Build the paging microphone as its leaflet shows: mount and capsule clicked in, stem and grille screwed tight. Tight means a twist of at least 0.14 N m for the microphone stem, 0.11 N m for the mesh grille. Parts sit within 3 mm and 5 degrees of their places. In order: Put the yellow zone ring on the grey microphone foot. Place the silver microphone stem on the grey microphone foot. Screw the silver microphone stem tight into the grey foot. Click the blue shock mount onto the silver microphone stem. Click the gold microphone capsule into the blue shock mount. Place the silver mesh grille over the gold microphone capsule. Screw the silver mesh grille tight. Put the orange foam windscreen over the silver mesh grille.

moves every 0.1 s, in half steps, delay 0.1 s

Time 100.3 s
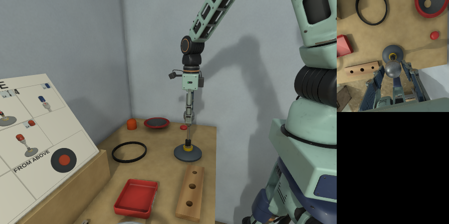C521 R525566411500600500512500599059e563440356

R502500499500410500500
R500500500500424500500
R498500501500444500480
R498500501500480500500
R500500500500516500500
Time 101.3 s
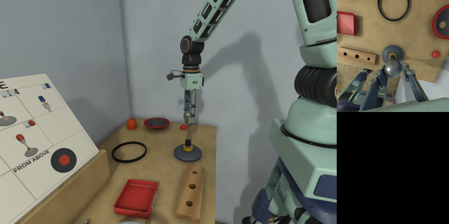C521 R525566411500600500483500599046e564439358

R499500498500522500500
hold
R502500499500504500500
hold
hold
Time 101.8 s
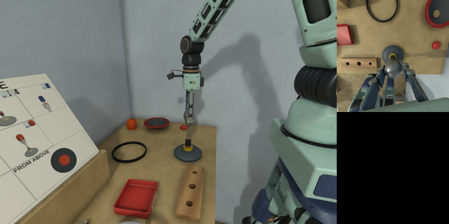C521 R524566411500600500500500600046e563440357

R502500499500502500523
hold
R500500500500500500500
hold
hold
hold
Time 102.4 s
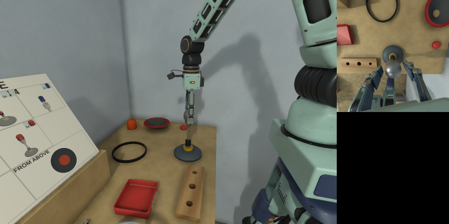C521 R525566411500600500500500600069e563440357

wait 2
R502482499
R502460499
R498440501500496500500
R494428507501492502505
R477440519503482503500
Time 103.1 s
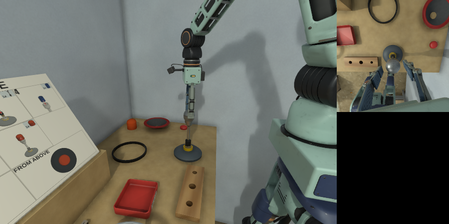C521 R525559411500600500499500600069e569437356

R459460537506470504500
R434488557510454509500
R418508572516440513504
R414520578520428514500
R413526576527420513504
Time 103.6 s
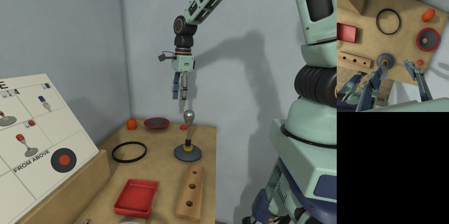C521 R513550421493600505471493595076e566438359

R416530573530418512500
R419532569531418509505
R423534568534418504500
R423536568535418502503
R423540566535418497500
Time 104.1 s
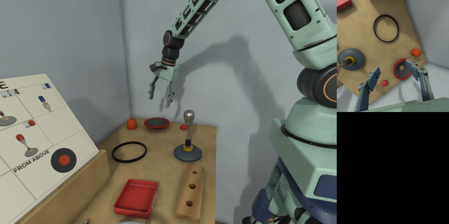C521 R489559443474595518413469539087e556447373

R423542568536418493500
R423544568534420489500
R421548569534422487500
R421552569529426487500
R423556568529432487500
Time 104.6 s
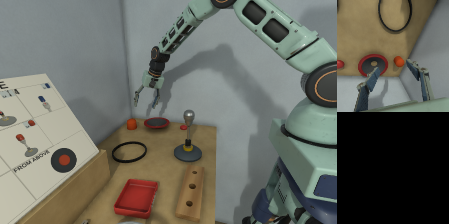C521 R468570461466591524411478459090e546463391

R434554562524444491500
R442552550521456494500
R454548541516470496500
R466544528511480500500
R480534516507490502500
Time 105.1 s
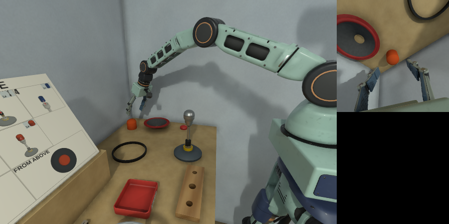C521 R451584476464590524440498420090e538489406

R490524508
hold
R498504501
hold
hold
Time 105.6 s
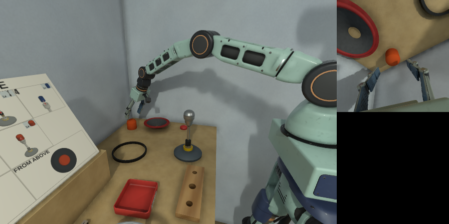C521 R448590479462589525444500417090e537495407

hold
R491510504500500500492
R484524508
R482544509
R482552509
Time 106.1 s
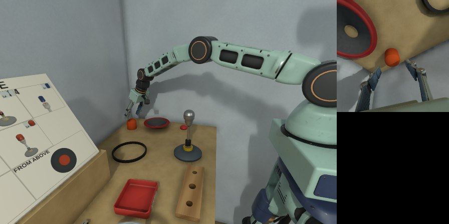C521 R446593480463589525444500417082e536500408

R488556507
R495552504
R501540502
R500526500
R500512500
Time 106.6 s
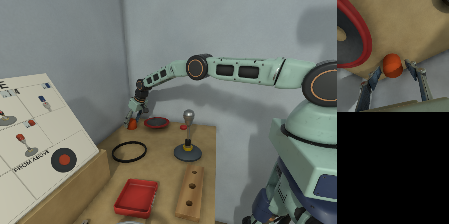C521 R444606481463589525444500417082e534515409

hold
R500500500
R500500500500498500488
hold
hold
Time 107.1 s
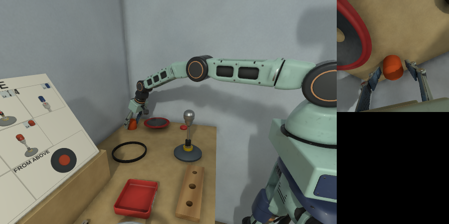C521 R444607481462589525445500417080e534516410

hold
R500500500500500500482
hold
hold
hold
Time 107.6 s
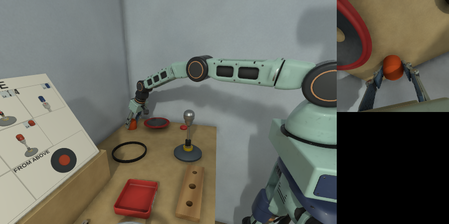C521 R444607481462589525445500417059e534516410

hold
R500500500500500500492
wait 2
R504486494500498500500
R513468489499496498500
R533446474499490498500
R553436458499484496500
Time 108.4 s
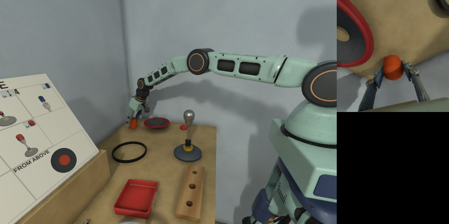C521 R446603479462589524447500415059e534510409

R567428445498480494500
R573430438495476493500
R576432435495472493500
R578436436496468495500
R577438434496466495500
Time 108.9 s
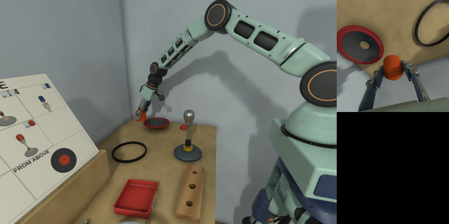C521 R465584463460590515466501406059e548475407

R577440434496466495500
R577440434497466497500
R579440433497464499500
R579442433496464500500
R579444433496466500500
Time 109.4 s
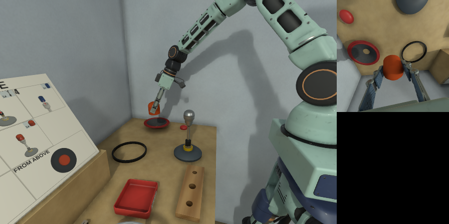C521 R486567445459591502498501400059e571453403

R581444432496466500500
R581444431496468501500
R582446430497470503500
R581450432497472503500
R574458437496476501500
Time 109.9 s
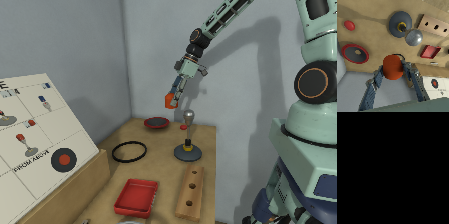C521 R508552426458590489526501404059e592439391

R568466442496480501500
R554478451496486501500
R545490461496490501500
R527504477
R513512489
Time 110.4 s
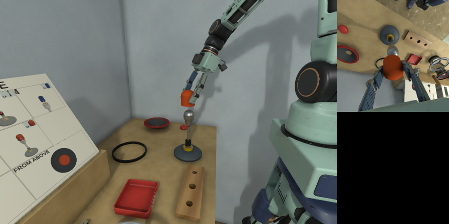C521 R524546413458589482539500408059e600432372

hold
R500502500
R500500500
hold
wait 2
R497504499
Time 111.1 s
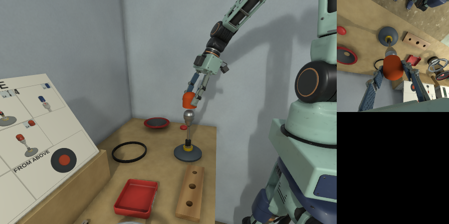C521 R525548412458589482540500408059e600432371

R495508498502500499500
R495510498
R497510499
R501512502
R501512502
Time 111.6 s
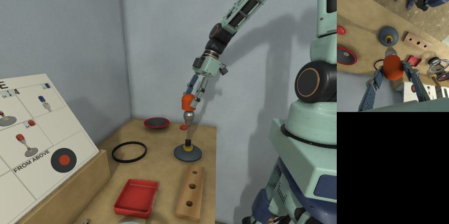C521 R524550411459589482540500408059e600432373

R500510500
R500510500
R500510500
R500510500
R502512499
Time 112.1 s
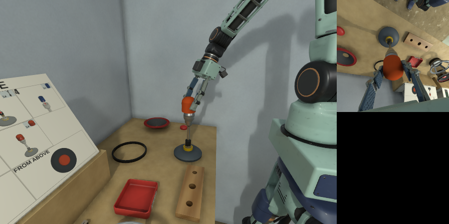C521 R525553412459589482540500408059e600433375

R500512500
R500510500
R500510500
R500510500
R500510500
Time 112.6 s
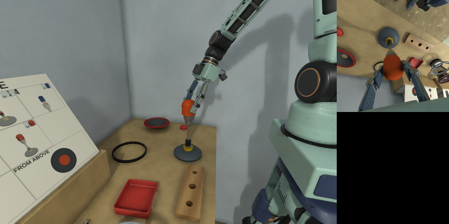C521 R525556412459589482540500408059e600434378

R500512500
R498512501
R498512501
R498510501
R498510501
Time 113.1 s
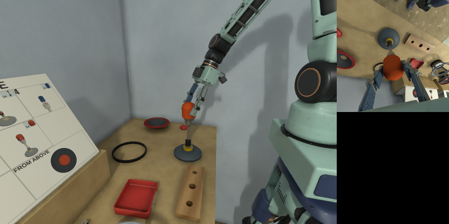C521 R525559412459589482540500408059e600435381

R498512501
R498512501
R497512499
R497512499
R497512499
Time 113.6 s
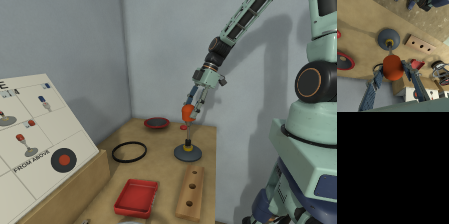C521 R525561412459589482540500408059e600436383

R497512499
R496514500
R498500501
hold
hold
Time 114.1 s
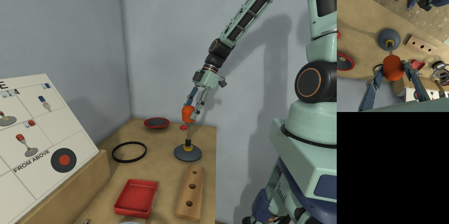C521 R525562412459589482540500408059e600436385

R497500499
hold
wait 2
R497500499497500503500
R500500500496500506500
R500500500496500506500
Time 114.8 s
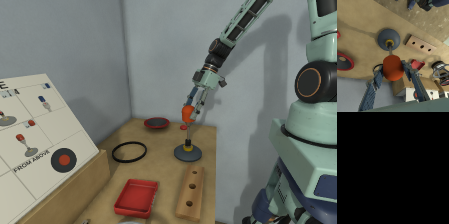C521 R525562412458589482540500408059e600436385

R500502500496500506500
R500506500
R500510500
R500512500
R498500501
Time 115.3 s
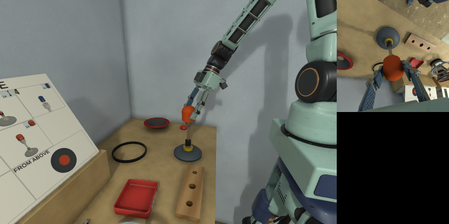C521 R525563412454587479540499408059e602437388

R500500500
hold
hold
hold
hold
R500500500500500500523
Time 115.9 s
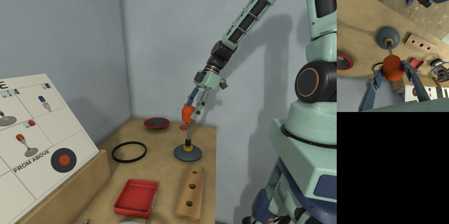C521 R525563412455587479540499408059e602437387

hold
hold
hold
hold
hold
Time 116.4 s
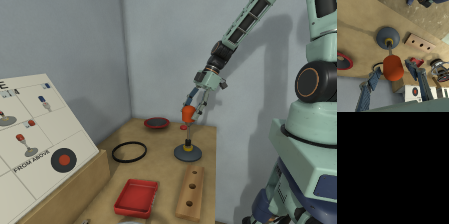C521 R525563412455587479540499408082e602437387

R500484500
R500464500
R507444506
R516434515
R530436529
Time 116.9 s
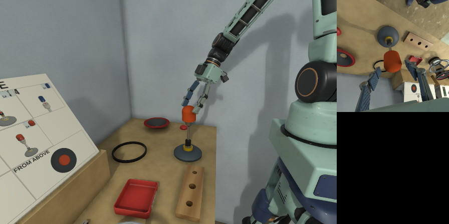C521 R526554413455587480540499408082e602434380

R538446539
R539458541
R537470535
R530480527
R519488521
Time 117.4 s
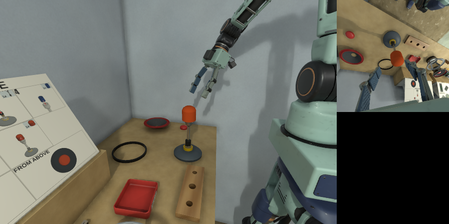C521 R536541422454587480540499408082e603432372

R508494510
R503498503
hold
hold
hold
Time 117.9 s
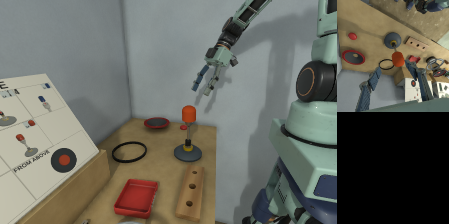C521 R538540424454587479540499408082e603432372

hold
hold
hold
hold
hold
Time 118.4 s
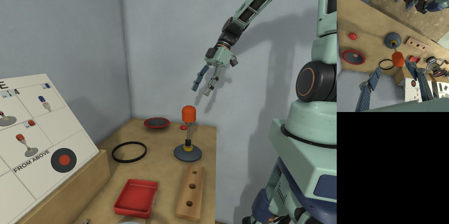C521 R538540424454587479540499408082e603432372

done
